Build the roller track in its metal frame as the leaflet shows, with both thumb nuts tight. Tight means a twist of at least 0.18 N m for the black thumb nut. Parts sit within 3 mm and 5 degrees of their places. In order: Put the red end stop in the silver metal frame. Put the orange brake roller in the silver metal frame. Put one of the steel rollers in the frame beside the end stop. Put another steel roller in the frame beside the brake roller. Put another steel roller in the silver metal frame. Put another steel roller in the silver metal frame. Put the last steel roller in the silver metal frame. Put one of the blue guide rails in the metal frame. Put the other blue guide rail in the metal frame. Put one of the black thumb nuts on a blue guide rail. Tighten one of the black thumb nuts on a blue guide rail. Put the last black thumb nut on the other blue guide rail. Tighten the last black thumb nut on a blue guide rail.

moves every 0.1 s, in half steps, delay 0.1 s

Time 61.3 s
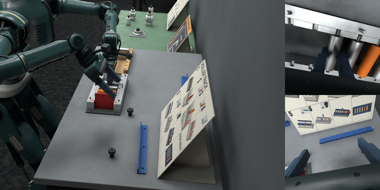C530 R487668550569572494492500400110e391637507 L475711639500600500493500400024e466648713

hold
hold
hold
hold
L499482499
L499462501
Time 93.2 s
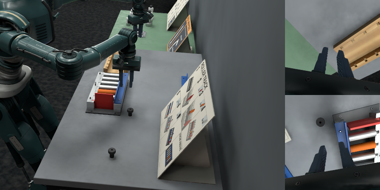C530 R495693599500600499400500508036e446644542 L505695753500600500419500442022e431639765

R524500448499500499505
R519500462
R511500475
R506500489
hold
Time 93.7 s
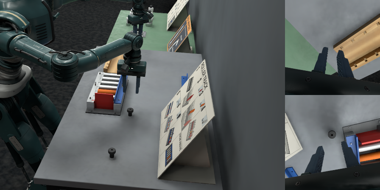C530 R499693590500600499400500508041e444643539 L505695753500600500419500442022e431639765

hold
hold
B500500497
B500500489
B501500476
B502500463
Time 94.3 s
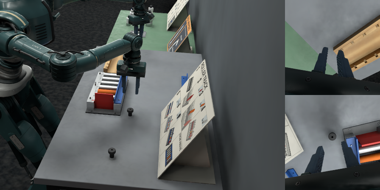C530 R497692586500600499401501511041e441643537 L509695749501600500417500444022e435639763

B502501452
B502501442
B502501434
B503500427
B503500422
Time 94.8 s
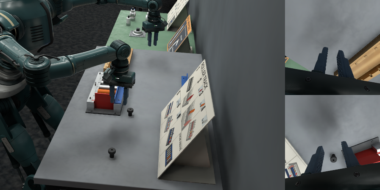C530 R484693561500600499405501532041e418643525 L530695718500600499407500463022e460639747

B503500420
B503501419
B503501423
L500500500 B503501426
B502500432
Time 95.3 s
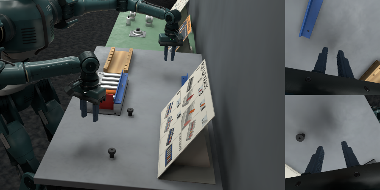C530 R458693533500600499418501557041e385643517 L546695671500600500400500491022e488639718

B502500440
B502500450
B502501461
B501501472
B500500485
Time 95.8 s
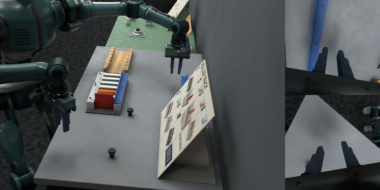C530 R440693520500600499429500570041e365643517 L550695641500600500400500508022e500639698

hold
hold
hold
hold
hold
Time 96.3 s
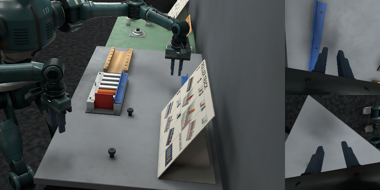C530 R438693520500600499429500571041e364643517 L549695640500600499400500509022e500639697

L507506501
L514512503
L523520506
L531526509
L537530509
L538528507
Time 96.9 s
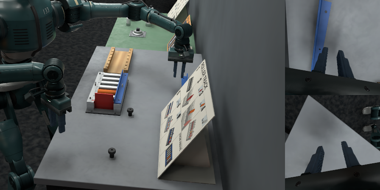C530 R438693520500600499430501571041e364643517 L555700642500600499400500509022e502640693

L537528506
L535530507
L532532507
L530536507
L521536504
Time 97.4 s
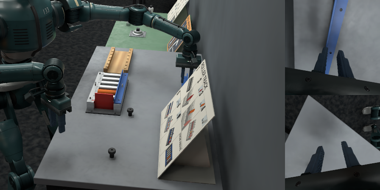C530 R438693520500600499430501571041e364643517 L564708643500600499400500509022e503644685

L513536501
L506534500
L503532500
L500526500500498500500
L500518500
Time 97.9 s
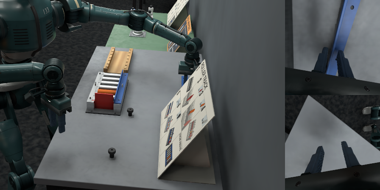C530 R438693520500600499430500571041e364643517 L566717644500600500400500508022e503648682

hold
hold
hold
L500500500500500500478
hold
hold
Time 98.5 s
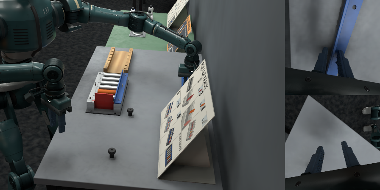C530 R438693520500600499430500571041e364643517 L566718644500600499400500508017e503648681

hold
hold
hold
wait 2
L499486501
L497468500
